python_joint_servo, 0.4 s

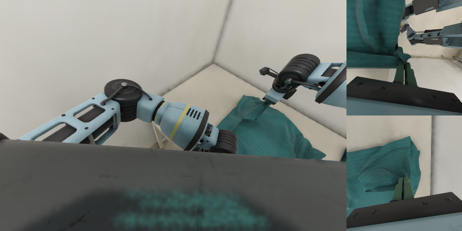R joints 117 61 -111 103 -113 78 0, 521 -417 955, 25 -31 -92, 69 -61 39, 2. L joints 93 -11 -105 99 88 -96 -22, 221 -59 860, -14 33 -93, -68 65 34, 5. Torso joints 467. Base. Camera 142 5 1372, 53 4 -85, 7 -100 0
right.servo_j([2.039, 1.060, -1.941, 1.806, -1.977, 1.363, -0.006])
right.gripper.move(0.002)
left.servo_j([1.615, -0.194, -1.837, 1.735, 1.533, -1.670, -0.378])
left.gripper.move(0.005)
torso.move(0.467)
base.move(0.000, 0.000, 0.000)

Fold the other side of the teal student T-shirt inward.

right.servo_j([1.986, 1.104, -1.981, 1.791, -1.988, 1.394, -0.026])
right.gripper.move(0.000)
left.servo_j([1.585, -0.243, -1.854, 1.697, 1.518, -1.661, -0.361])
left.gripper.move(0.007)
